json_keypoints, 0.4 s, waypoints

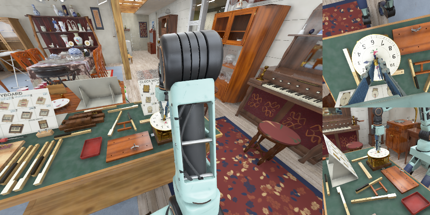R 493 -113 168, 0 0 -100, -1 100 0, 15. Base. Camera 2 103 603, 76 -30 -58, -37 -93 0
{"arm": {"points": [492.6, -113.5, 288.5, 492.7, -130.9, 168.5, 492.4, -96.1, 168.5]}, "base": [0.0, 0.0, 0.000]}

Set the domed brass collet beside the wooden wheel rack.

{"arm": {"points": [490.0, -112.7, 290.5, 490.8, -125.8, 170.5, 490.6, -99.7, 170.5]}, "base": [-0.5, 0.1, 0.000]}
